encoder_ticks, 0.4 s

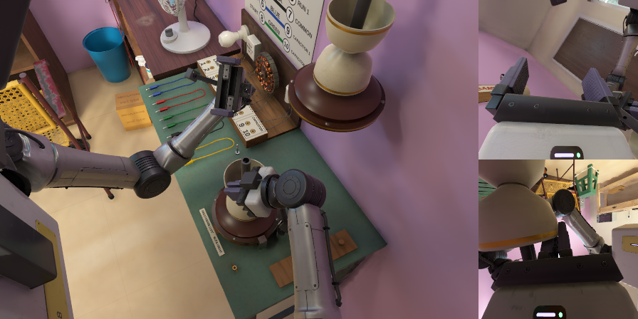R joints 66 17 -72 90 116 -75 114, 439 78 224, -53 61 -58, -75 -66 -1, 5. L joints 33 6 6 89 151 -91 54, 485 216 402, -42 -57 71, -43 -56 -71, 94. Torso joints 323. Base. Camera 308 -250 866, 23 52 -83, 90 -43 -2
2801,2240,1229,3071,3365,1193,3340,5,2428,2115,2118,3066,3768,1011,2658,94,323,0,0,2048

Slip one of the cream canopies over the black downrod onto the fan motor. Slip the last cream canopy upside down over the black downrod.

2796,2241,1228,3070,3362,1197,3341,20,2428,2115,2118,3066,3768,1011,2659,94,323,0,0,2048
